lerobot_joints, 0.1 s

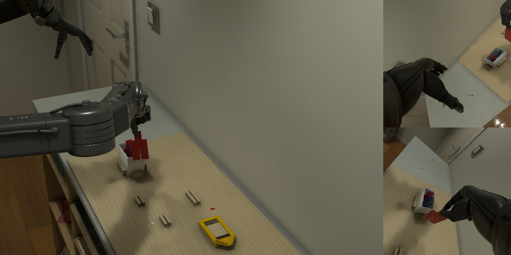R joints 94 17 -104 87 91 -34 -2, 540 92 1048, 12 7 -99, 31 95 10, 0, tips 12 35 104, 14 45 105, 5 38 54, -9 36 48, -18 35 43. L joints -36 85 60 125 81 -80 31, 420 385 1184, 0 0 -100, -100 0 0, 81, tips 13 10 103, 18 -89 104, 3 -90 105, -11 -90 102, -24 -88 86. Torso joints 801. Base. Camera 274 -1188 1767, 28 83 -48, 95 -31 1
{"right_j1.pos": 94.3, "right_j2.pos": 17.2, "right_j3.pos": -104.0, "right_j4.pos": 87.4, "right_j5.pos": 90.6, "right_j6.pos": -34.5, "right_j7.pos": -1.8, "right_grip.pos": 0, "right_thumb_x.pos": 12.5, "right_thumb_y.pos": 34.8, "right_thumb_z.pos": 104.2, "right_index_x.pos": 13.7, "right_index_y.pos": 45.3, "right_index_z.pos": 105.5, "right_middle_x.pos": 5.1, "right_middle_y.pos": 37.7, "right_middle_z.pos": 53.8, "right_ring_x.pos": -8.8, "right_ring_y.pos": 35.5, "right_ring_z.pos": 48.2, "right_little_x.pos": -18.2, "right_little_y.pos": 34.9, "right_little_z.pos": 43.5, "left_j1.pos": -35.7, "left_j2.pos": 84.6, "left_j3.pos": 59.6, "left_j4.pos": 125.2, "left_j5.pos": 81.0, "left_j6.pos": -80.2, "left_j7.pos": 31.0, "left_grip.pos": 100, "left_thumb_x.pos": 12.6, "left_thumb_y.pos": 10.4, "left_thumb_z.pos": 103.3, "left_index_x.pos": 17.7, "left_index_y.pos": -89.0, "left_index_z.pos": 104.2, "left_middle_x.pos": 3.4, "left_middle_y.pos": -89.5, "left_middle_z.pos": 105.2, "left_ring_x.pos": -10.5, "left_ring_y.pos": -90.1, "left_ring_z.pos": 102.1, "left_little_x.pos": -23.7, "left_little_y.pos": -87.9, "left_little_z.pos": 85.7, "t1.pos": 800.8, "forward.pos": 0.0, "left.pos": 0.0, "turn_left.pos": 0.0}

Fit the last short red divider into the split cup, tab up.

{"right_j1.pos": 88.8, "right_j2.pos": 9.4, "right_j3.pos": -96.3, "right_j4.pos": 77.0, "right_j5.pos": 102.9, "right_j6.pos": -40.1, "right_j7.pos": -28.2, "right_grip.pos": 0, "right_thumb_x.pos": 12.8, "right_thumb_y.pos": 42.9, "right_thumb_z.pos": 101.7, "right_index_x.pos": 14.8, "right_index_y.pos": 37.9, "right_index_z.pos": 102.9, "right_middle_x.pos": 5.1, "right_middle_y.pos": 37.6, "right_middle_z.pos": 53.6, "right_ring_x.pos": -8.5, "right_ring_y.pos": 35.2, "right_ring_z.pos": 48.5, "right_little_x.pos": -17.8, "right_little_y.pos": 34.4, "right_little_z.pos": 43.7, "left_j1.pos": -35.7, "left_j2.pos": 84.5, "left_j3.pos": 59.6, "left_j4.pos": 125.2, "left_j5.pos": 81.0, "left_j6.pos": -80.2, "left_j7.pos": 31.0, "left_grip.pos": 100, "left_thumb_x.pos": 12.6, "left_thumb_y.pos": 10.4, "left_thumb_z.pos": 103.3, "left_index_x.pos": 17.7, "left_index_y.pos": -89.0, "left_index_z.pos": 104.2, "left_middle_x.pos": 3.4, "left_middle_y.pos": -89.5, "left_middle_z.pos": 105.2, "left_ring_x.pos": -10.5, "left_ring_y.pos": -90.1, "left_ring_z.pos": 102.1, "left_little_x.pos": -23.7, "left_little_y.pos": -87.9, "left_little_z.pos": 85.7, "t1.pos": 800.8, "forward.pos": 0.1, "left.pos": -0.2, "turn_left.pos": 0.0}
